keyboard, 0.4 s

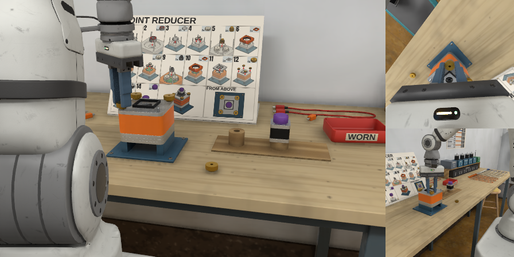R -148 210 733, 0 100 0, -62 0 78, 23. Base. Camera 334, 0 35 94, 100 1 0

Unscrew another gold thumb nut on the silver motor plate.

> w1 q44 x5
